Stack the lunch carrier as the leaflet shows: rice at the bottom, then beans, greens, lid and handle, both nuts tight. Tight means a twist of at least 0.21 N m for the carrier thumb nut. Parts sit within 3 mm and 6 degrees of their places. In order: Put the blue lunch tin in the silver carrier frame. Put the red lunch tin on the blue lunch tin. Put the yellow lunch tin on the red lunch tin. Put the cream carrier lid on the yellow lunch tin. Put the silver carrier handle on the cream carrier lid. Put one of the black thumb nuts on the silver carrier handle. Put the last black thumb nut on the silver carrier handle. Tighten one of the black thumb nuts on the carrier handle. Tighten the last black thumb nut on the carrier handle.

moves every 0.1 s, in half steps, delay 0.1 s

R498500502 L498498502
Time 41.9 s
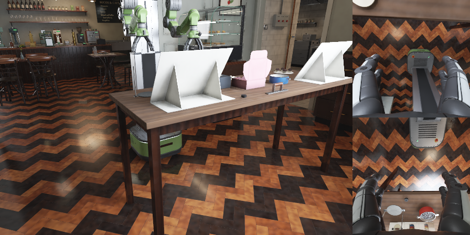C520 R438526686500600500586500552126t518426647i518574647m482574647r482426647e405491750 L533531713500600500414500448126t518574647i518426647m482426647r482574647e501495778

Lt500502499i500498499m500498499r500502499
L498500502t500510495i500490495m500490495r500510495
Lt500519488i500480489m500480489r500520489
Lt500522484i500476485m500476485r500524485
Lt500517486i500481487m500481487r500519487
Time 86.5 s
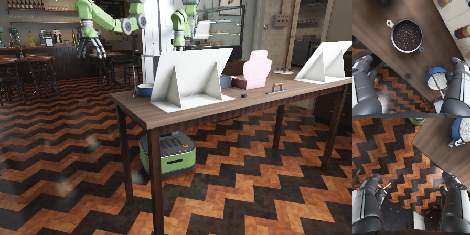C520 R384526571500600500593500463126t518426647i518574647m482574647r482426647e415487637 L509544612499600500480500402126t518586639i518414639m482414639r482586639e522499686

L573588515
L549578510
L528562504
L511536502
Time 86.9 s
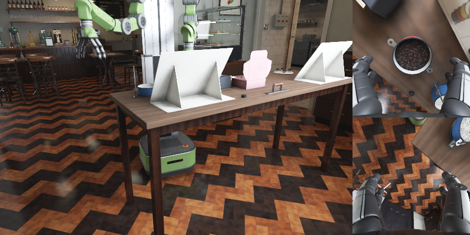C520 R383526571500600500593500463126t518426647i518574647m482574647r482426647e415487637 L519559614500600500480500402126t518586639i518414639m482414639r482586639e525505690

hold
hold
hold
hold
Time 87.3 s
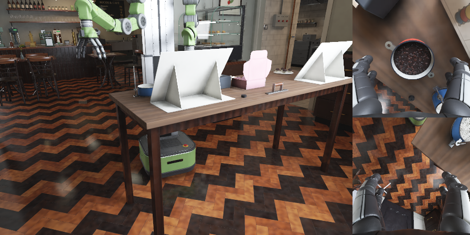C520 R383526571500600500593500463126t518426647i518574647m482574647r482426647e415487637 L520562614500600500480500402126t518586639i518414639m482414639r482586639e525506691

hold
L500500502
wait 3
L487510505
L477526505
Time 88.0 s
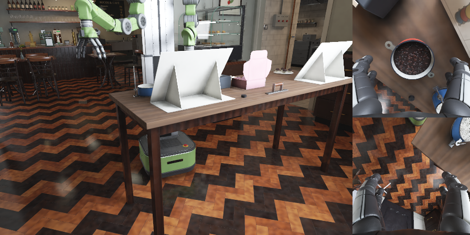C520 R383526571500600500593500463126t518426647i518574647m482574647r482426647e415487637 L519562614500600500480500402126t518586639i518414639m482414639r482586639e525506691

L480542504
L493550504t500496503i500502502m500502502r500496503
L498546502t500495503i500505503m500505503r500495503
L500534502t500498501i500501501m500501501r500497502
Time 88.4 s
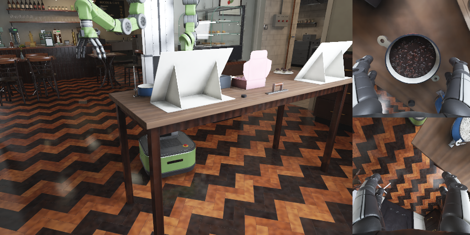C520 R383526571500600500593500463126t518426647i518574647m482574647r482426647e415487637 L516572614500600500480500402126t518583641i518416641m482416641r482584641e524509691

L500516502t500493503i500511505m500511505r500488505
Lt500499501i500502502m500502502r500498501
Lt500497501i500507503m500507503r500492503
Lt500490504i500518506m500518506r500483506
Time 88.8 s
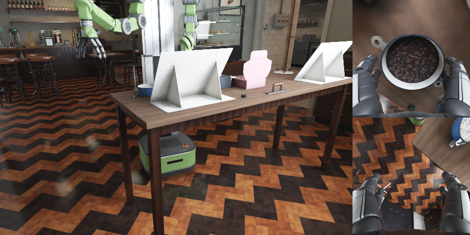C520 R383526571500600500593500463126t518426647i518574647m482574647r482426647e415487637 L516574614500600500480500402126t518580643i518421644m482421644r482577644e524510691

Lt500500501i500502501m500502501r500500501
L504500501t500499501i500501501m500501501r500500501
L508500500t500498501i500500499m500500499r500503499
L506500501t500489502i500505500m500505500r500501500
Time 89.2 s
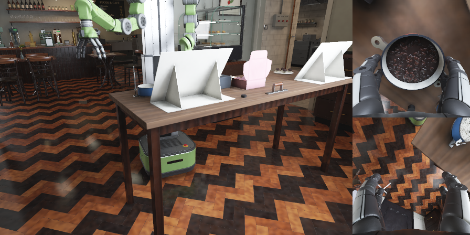C520 R383526571500600500593500463126t518426647i518574647m482574647r482426647e415487637 L516574614500600500480500402126t518575645i518428647m482428647r482572647e524510691

Li500505500m500505500r500501500
Li500505500m500505500
Lt500501500i500501500m500501500r500498500
Lt500492502i500514503m500514503r500484504
